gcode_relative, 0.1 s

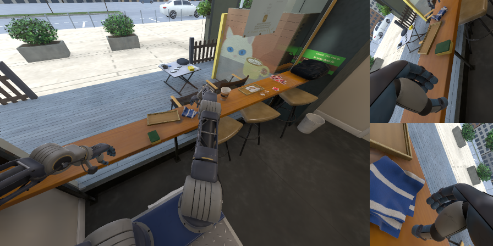R 835 -513 63, 5 -12 -99, 92 38 0, 44, tips 13 11 105, 18 67 106, 4 68 105, -11 68 102. L 540 132 197, 0 0 -100, -75 67 0, 28, tips 12 -19 104, 18 -60 105, 3 -59 105, -10 -60 102. Head -28 46. Camera 133 -39 713, 61 -33 -72, -48 -88 0

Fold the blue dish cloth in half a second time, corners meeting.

T1 G91 G1 X0.8 Y-0.7 Z-4.3 A-0.1 B-0.1 C-0.2 S43.8
T2 G91 G1 X0.0 Y0.0 Z0.0 A0.0 B0.0 C0.0 S28.0
